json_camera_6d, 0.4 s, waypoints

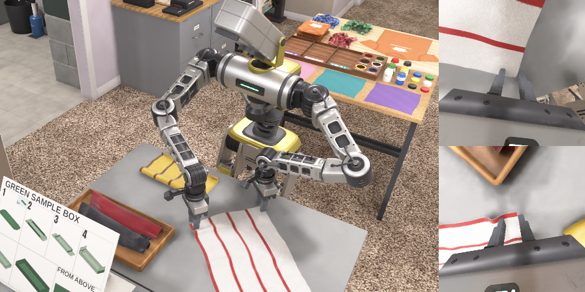R -85 256 1516, -5 80 60, -41 -56 71, 28. L 147 208 1598, -4 80 60, -35 -57 74, 29. Base. Camera 1952, 5 -80 -59
{"right": {"position": [-0.085, 0.256, 1.516], "rotation": [-0.909, 0.212, -0.358, -0.413, -0.565, 0.714], "gripper": 0.028}, "left": {"position": [0.147, 0.208, 1.598], "rotation": [-0.936, 0.177, -0.304, -0.349, -0.570, 0.744], "gripper": 0.029}, "base": [0.000, 0.000, 0.000]}

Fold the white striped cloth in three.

{"right": {"position": [-0.085, 0.263, 1.520], "rotation": [-0.909, 0.212, -0.359, -0.414, -0.564, 0.715], "gripper": 0.028}, "left": {"position": [0.147, 0.215, 1.603], "rotation": [-0.936, 0.177, -0.304, -0.349, -0.570, 0.744], "gripper": 0.029}, "base": [0.000, 0.000, 0.000]}
